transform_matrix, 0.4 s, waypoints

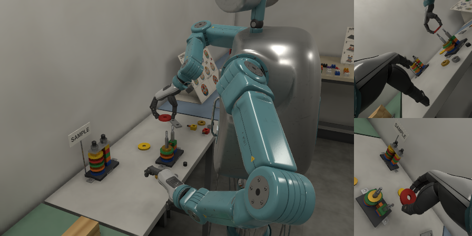R 386 -89 168, 1 0 -100, 98 21 1, 48, tips 15 12 124, 21 76 126, 4 75 126. L 274 250 82, 55 -33 -77, -66 40 -64, 96, tips 15 12 123, 21 -106 124, 4 -106 125. Base. Camera -36 970 710, 30 -85 -44, -94 -33 0
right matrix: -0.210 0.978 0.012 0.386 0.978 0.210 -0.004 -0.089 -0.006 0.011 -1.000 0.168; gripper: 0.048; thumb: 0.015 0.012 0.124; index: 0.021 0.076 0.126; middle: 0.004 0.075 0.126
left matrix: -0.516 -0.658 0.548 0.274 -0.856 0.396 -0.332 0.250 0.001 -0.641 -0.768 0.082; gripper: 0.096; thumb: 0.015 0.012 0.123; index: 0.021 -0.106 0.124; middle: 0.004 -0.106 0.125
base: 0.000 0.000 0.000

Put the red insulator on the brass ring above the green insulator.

right matrix: -0.287 0.958 0.009 0.354 0.958 0.287 -0.002 -0.020 -0.005 0.008 -1.000 0.160; gripper: 0.034; thumb: 0.015 0.016 0.124; index: 0.021 0.073 0.125; middle: 0.005 0.074 0.125
left matrix: -0.516 -0.658 0.549 0.274 -0.856 0.396 -0.332 0.250 0.001 -0.641 -0.768 0.082
